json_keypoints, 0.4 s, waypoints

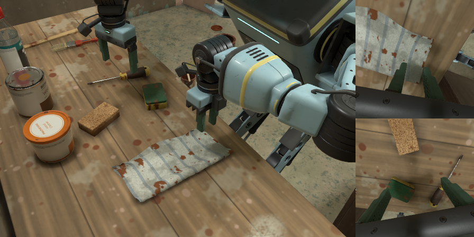R 543 -163 149, -1 0 -100, 36 -93 -1, 100. L 431 116 77, 2 1 -100, -99 -14 -2, 32. Camera 824 600 672, -39 -62 -68, -85 53 0
{"right": {"points": [544.1, -163.0, 268.7, 521.7, -106.8, 149.0, 565.1, -218.5, 148.4]}, "left": {"points": [429.2, 115.6, 196.8, 405.4, 112.7, 76.4, 456.9, 120.3, 77.2]}}

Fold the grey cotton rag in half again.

{"right": {"points": [558.9, -170.2, 272.3, 535.9, -115.8, 151.9, 581.2, -226.7, 152.7]}, "left": {"points": [404.8, 117.4, 193.5, 378.5, 117.0, 73.6, 430.6, 117.6, 73.5]}}
